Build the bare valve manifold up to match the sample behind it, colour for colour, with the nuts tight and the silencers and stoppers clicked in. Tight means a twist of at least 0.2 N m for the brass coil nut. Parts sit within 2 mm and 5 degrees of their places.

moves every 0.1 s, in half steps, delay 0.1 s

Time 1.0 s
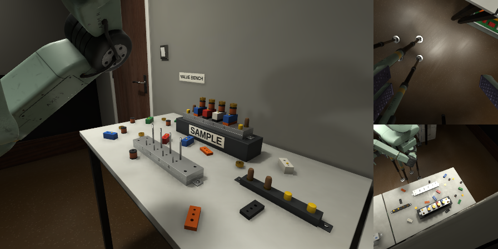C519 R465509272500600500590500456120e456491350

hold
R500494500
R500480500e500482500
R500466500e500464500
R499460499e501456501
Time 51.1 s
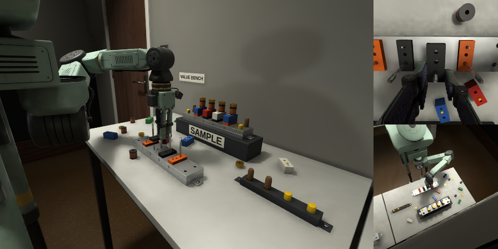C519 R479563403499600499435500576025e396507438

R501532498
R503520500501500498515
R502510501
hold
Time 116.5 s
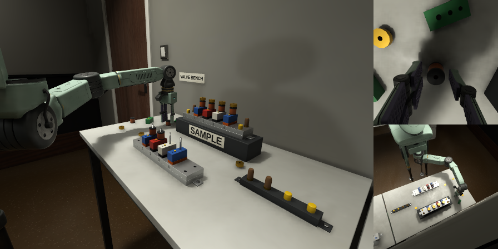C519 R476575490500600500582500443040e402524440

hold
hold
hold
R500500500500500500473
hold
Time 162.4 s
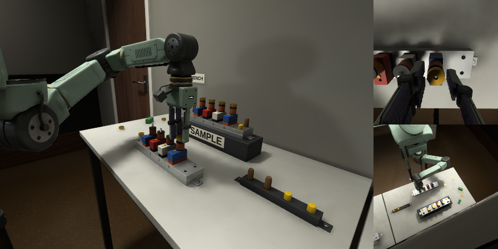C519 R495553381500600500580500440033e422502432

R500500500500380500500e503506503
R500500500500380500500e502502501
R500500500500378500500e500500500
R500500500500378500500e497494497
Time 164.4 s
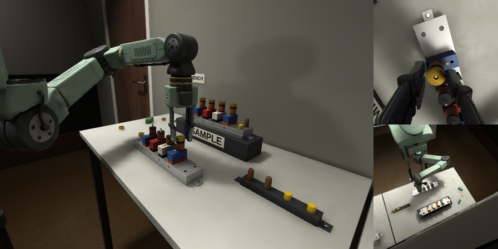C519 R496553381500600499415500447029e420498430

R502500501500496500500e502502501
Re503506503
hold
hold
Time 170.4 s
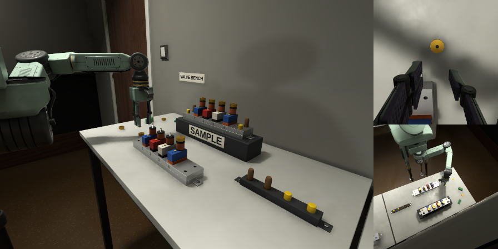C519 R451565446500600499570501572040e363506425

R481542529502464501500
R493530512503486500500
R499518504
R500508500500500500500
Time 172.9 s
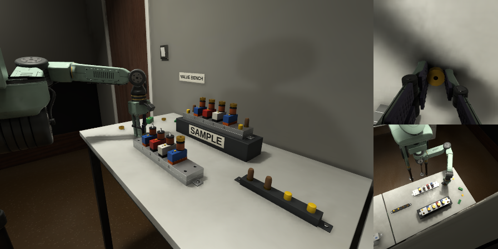C519 R449576449499600500556500583024e362510426

R516432472500474500500e508476496
R528424451500454500500e517478501
R543418426500432500500e530478507
R551420410500416500500e543458502
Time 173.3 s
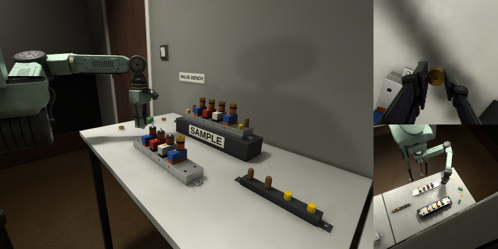C519 R454560440500600500528500596024e365505426

R555428403499408502500e551446498
R556438401497406500500e557448498
R559450398498404499500e564462504
R560462399498406499500e570466503
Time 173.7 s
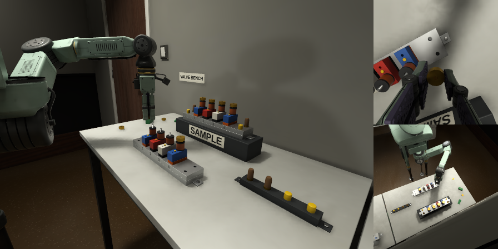C519 R467547419500600500461500592024e377494426

R557478407498412499500e575486513
R548496420498426499500e573514524
R533514444498446499500e560538531
R516526474497474500500e538548529
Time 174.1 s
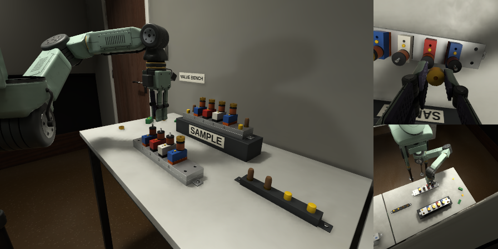C519 R477545403500600500420500560024e391495430

R506526492e518542522
R503518500500498500500e508524512
R502510501
hold
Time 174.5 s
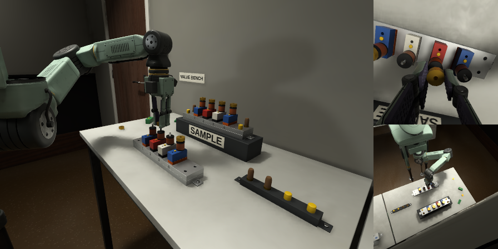C519 R478549402500600500418500557024e394501433

hold
hold
R500510500
R500520500
R500516500
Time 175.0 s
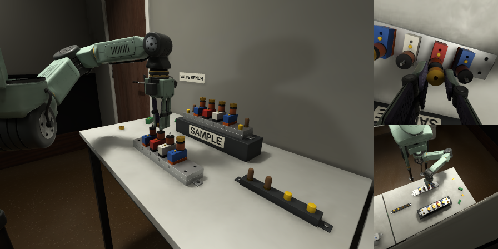C519 R478551402500600499418500557024e394502433

hold
hold
R500504500
R500508500500508500500
R500506500500548500500
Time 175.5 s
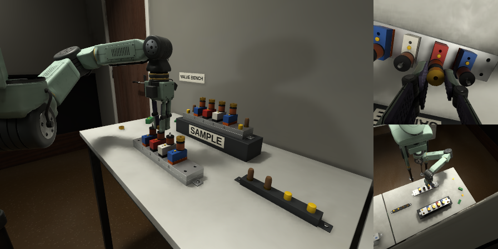C519 R478553402500600499418500557024e394503434

R499504502500592500500
R499504502500616500500
R499504502500620500500e510530510
R499506502500622500500e500500500
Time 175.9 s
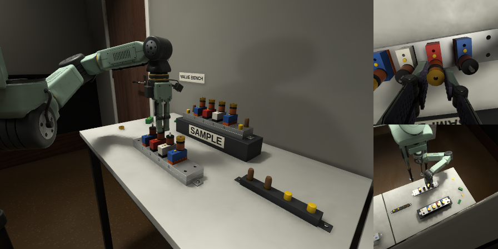C519 R478553402500600499469500595024e396511437

R499506502500620500500e500500500
R499506502500620500500e498500499
R499506502500620500500e500504500
R499506502500622500500e502506501
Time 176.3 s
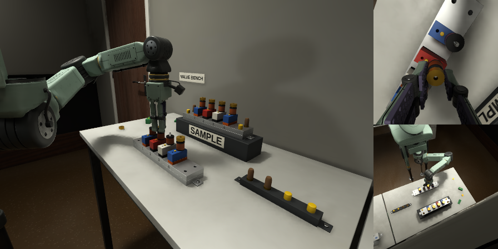C519 R478553402500600500552500585024e396510436

R499506502500622500500e499504502
R500508503500620500500e500508503
R500508503500622500500e497502500
R500508503500622500500e496498499
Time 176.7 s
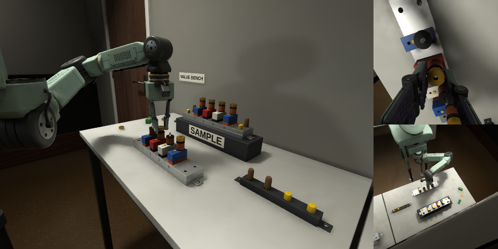C519 R478553402500600500599500515024e397510437

R500508503500620500500e497502500
R500508503500620500500e497500500
R500508503500622500500e500508503
R500506503500620500500e499502502
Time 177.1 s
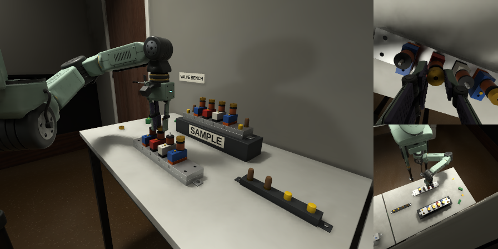C519 R478553402500600500575500434024e397510437

R502506501500620500500e503516505
R502506501500618500500
R500508503500614500514
R500508503500574500509
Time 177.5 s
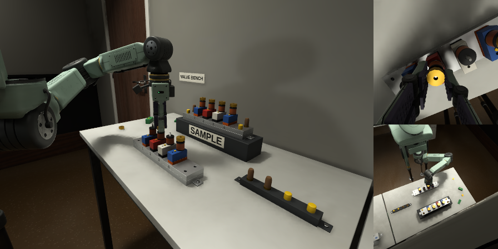C519 R478553402500600500499500400025e399516438

R500504503500530500500
hold
R501498498500492500500
R500500500500450500500e489474494
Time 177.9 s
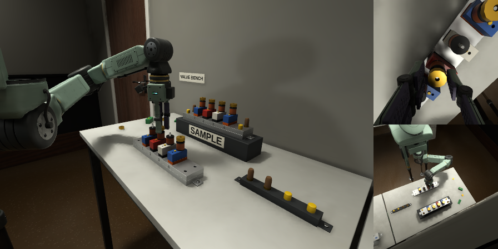C519 R478554402500600500477500403033e400518439

R498498499500406500500
R498498499500384500500e476440482
R500498500500380500500
R500498500500378500500
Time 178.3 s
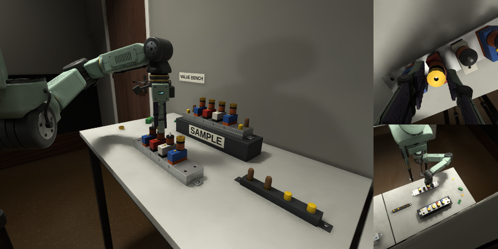C519 R478553402500600500542500409033e396507435

R500498500498378499500e487464484
R500500500498380499500e491484492
R500502500500380500500e497500500
R500500500500378500500e500500500
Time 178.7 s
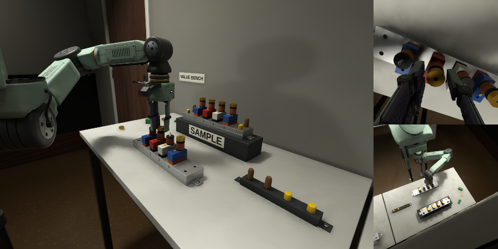C519 R478553402500600500597500475033e394502433

R500500500500378500500e498498499
R500500500500380500500e500502500
R500500500500380500500e503506503
R500500500500380500500e498496499
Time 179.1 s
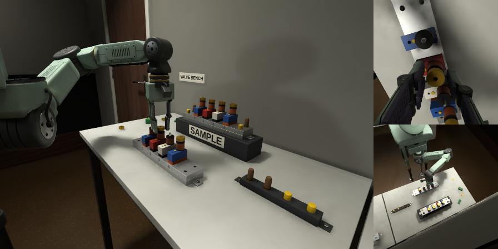C519 R478553402500600500581500559033e394502433

R500500500500380500500e498498499
R500500500500380500500e500502500
R500500500500378500500e500500500
R500500500500378500500e502502501
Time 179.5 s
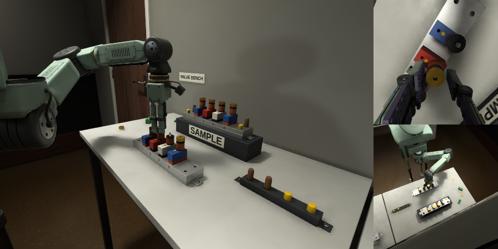C519 R478553402500600500507500600033e393502433

R500500500500378500500e503496497
R500500500500378500500e500494497
R500498500500378500500e502502501
R500500500500380500500e503506503
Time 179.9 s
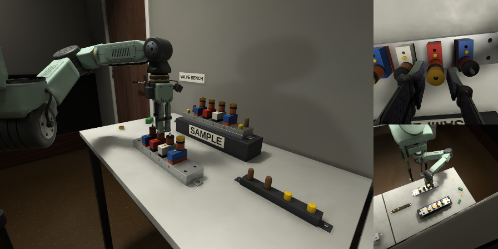C519 R478553402500600500427500568033e393502433

R500500500499378502500e503500500
R500500500499380502500e504504501
R500500500500378500500e501498498
R500500500500378500500e500496497
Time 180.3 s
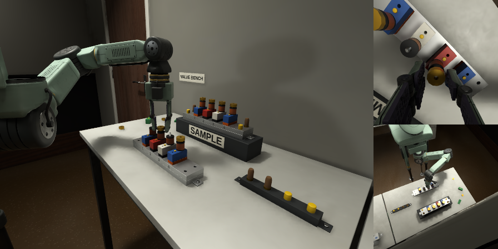C519 R478553402500600499401500487033e394502433

R500500500500388500480
R500500500500430500500
R500500500500472500500
hold
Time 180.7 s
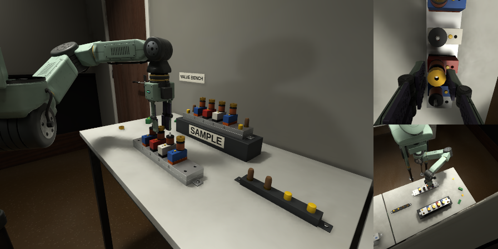C519 R478553402500600500429500430026e392498431

R502500501500500500500
hold
hold
hold
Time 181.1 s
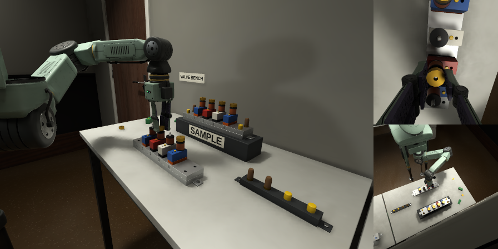C519 R478553402500600499429500429024e393498431

hold
hold
R502500501500550500500e508530515
R502500501500598500500
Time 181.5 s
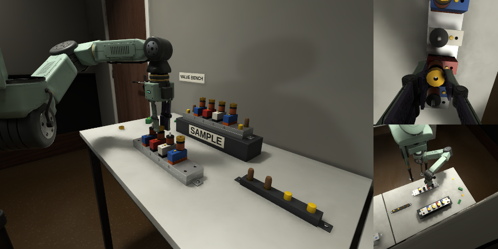C519 R478553402500600499421500439024e393500432

R502500501500618500500e518564528
R499500502500618500500
R500500503500620500500e510528510
R502500501500620500500e502510504
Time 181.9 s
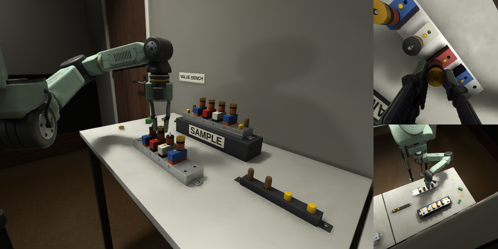C519 R478553402499600499402500521024e397510437

R502500501500618500500e497504503
R502500501500620500500e497498500
R502500501498620499500e497500500
R502500501498618499500e496496499
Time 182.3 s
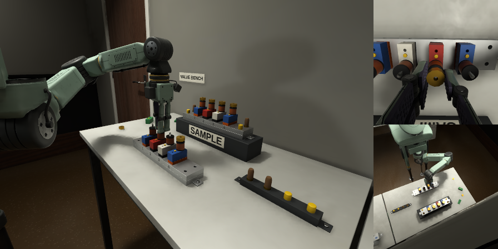C519 R478553402499600500453500588024e397510437

R502500501500616500500e497498500
R502500501500618500500e499502502
R502500501498620499500e497500500
R502500501498620499500e500508503
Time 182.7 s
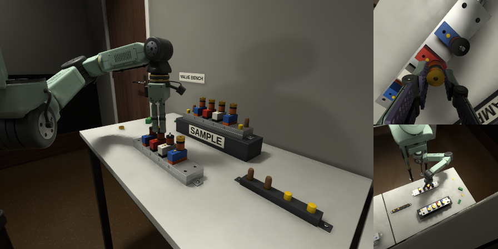C519 R478553402499600500536500593024e397510437

R502500501500620500500e499502502
R502500501500618500500e497492497
R502500501498618499500e497500500
R502498501500618500500e498496499
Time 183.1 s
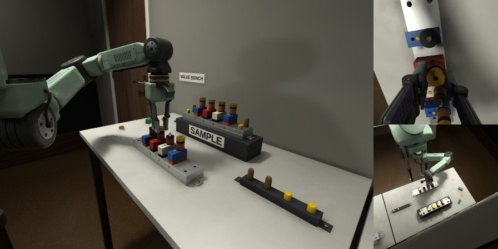C519 R478553402500600500594500533024e396510437

R502498501500622500500e502504501
R502498501500620500500e500500500
R502498501500616500500e500498500
R502498501500620500500e502502501
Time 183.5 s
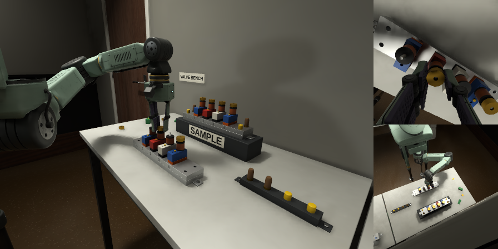C519 R478553402500600500586500448024e397510437

R502498501500618500500e500498500
R502498501500620500500e503508503
R500498500500620500500e505512504
R500498500500612500515e503508503
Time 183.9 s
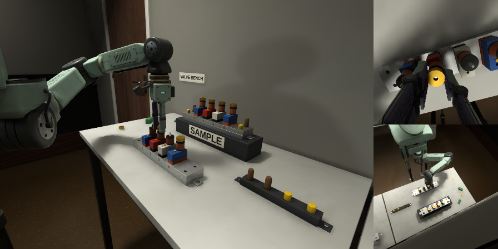C519 R478553402500600500517500401024e397512437

R500498500500572500509
R500498500500530500500
hold
R500500500500492500500
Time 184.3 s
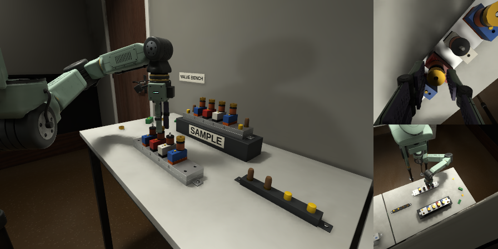C519 R478553402500600500484500401033e398513437

R500500500500450500500
R500500500500406500500e479452485
R500500500500384500500
R500500500500378500500
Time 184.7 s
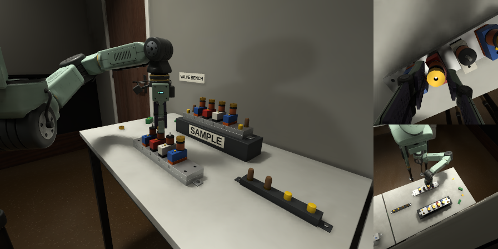C519 R478553402500600500540500408033e395505435

R499500502500380500500e489474488
R499500502500380500500e499504502
R500500500498378499500e501514506
R500500500500378500500e497498500
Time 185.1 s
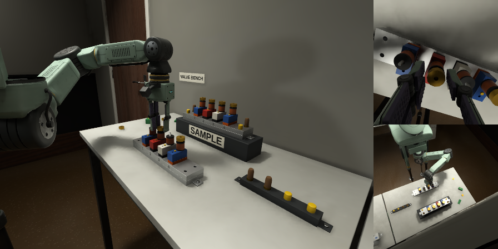C519 R478553402500600500596500473033e394502434

R500500500500380500500e498496499
R500500500500378500500e498498499
R500500500500380500500e498500499
R500500500500382500500e502506501
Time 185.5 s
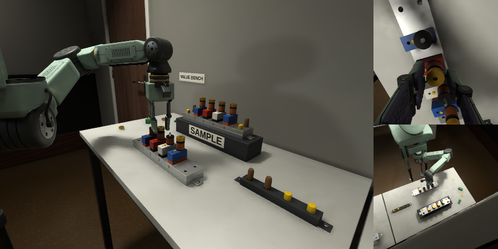C519 R478553402500600500583500556033e394502433

R500500500500380500500e498496499
R500500500500380500500e498496499
R500500500502380501500e503504503
R500500500500380500500e503506503
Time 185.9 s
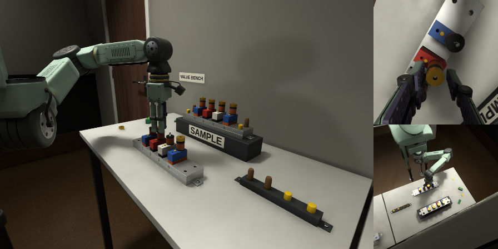C519 R478553402499600500509500600033e394502433

R502500501500380500500e500500500
R500500500500378500500e498498499
R501500498500378500500e500494497
R500500500500378500500e500500500
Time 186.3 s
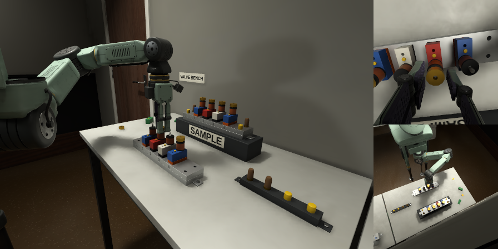C519 R478553402500600499430500571033e394501433

R498500499500378500500e500506503
R498500499500380500500e502504501
R500500500500378500500e500500500
R500500500500380500500e500500500
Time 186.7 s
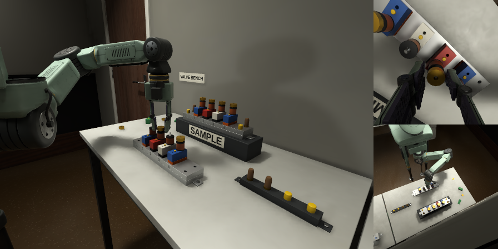C519 R478553402500600500400500491033e394502433

R500500500500378500500e498490496
R500500500499388502480
R500500500499426502500
hold
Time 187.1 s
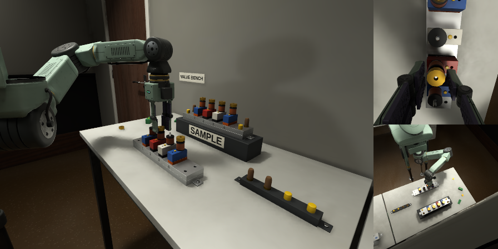C519 R478553402500600499433500426029e393497431

hold
hold
R502500501501500498500
hold
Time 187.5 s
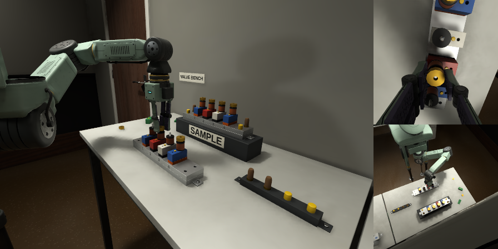C519 R478553402500600499435500424024e392497431

hold
hold
hold
R502500501500550500500
R502500501500598500500e515554526
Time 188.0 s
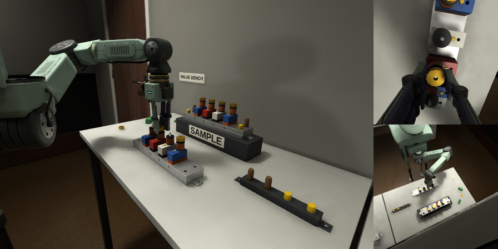C519 R478553402500600499432500426024e393499432

R502500501500620500500
R502500501500622500500
R502500501500622500500e513536513
R502500501498620499500e509524508
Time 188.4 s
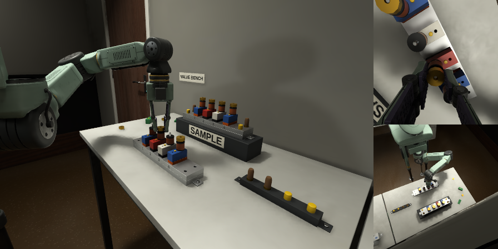C519 R478553402500600500400500502024e396509436

R502500501500624500500e500506503
R500500500500620500500e497492497
R500500500500620500500e500500500
R500500500500620500500e498496499
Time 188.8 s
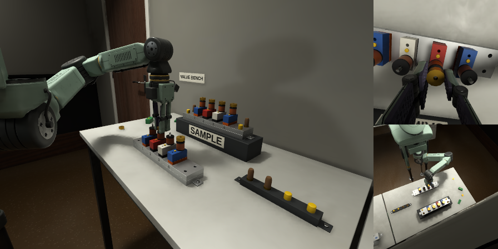C519 R478553402499600500438500579024e397510437

R500500500498622499500e502506501
R500500500498622499500e499506502
R500500500498622499500e499504502
R500498500500622500500e499502502
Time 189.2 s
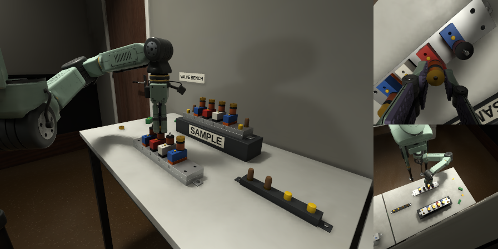C519 R478553402499600500521500598024e397510437

R502498501500622500500e496494499
R502498501500622500500e498496499
R500498503500622500500e500500500
R500498503500622500500e500502500
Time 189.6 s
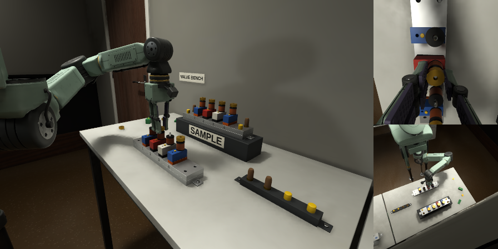C519 R478553402500600500589500546024e397510437

R500498503500622500500e502504501
R502498501500620500500e500498500
R502498501500618500500e498494499
R502498501500620500500e500500500
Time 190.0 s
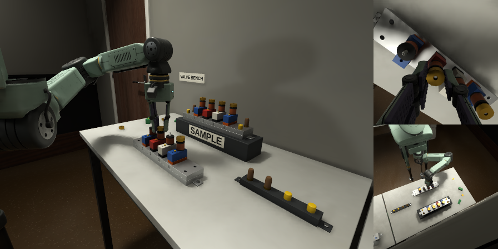C519 R478554402500600501592500461024e397510437

R502498501500622500500e498496499
R502498501500620500500e503508503
R502498501500620500500e512524507
R502498501500616500515e507512504
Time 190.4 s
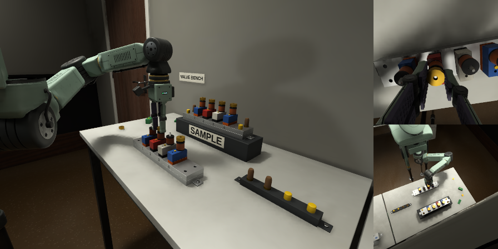C519 R478554402500600500528500404024e397513437

R502498501500572500509
R502498501500526500500
hold
R500500500500492500500
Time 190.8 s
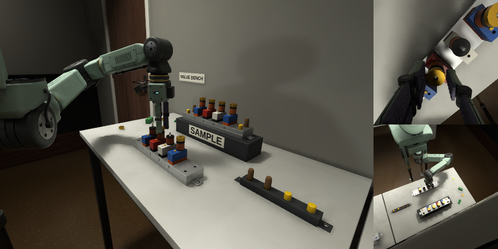C519 R478553402500600500485500401033e398513438

R500500500500450500500e489472491
R500500500500406500500
R500498500500382500500e478438476
R500498500500382500500e484448479
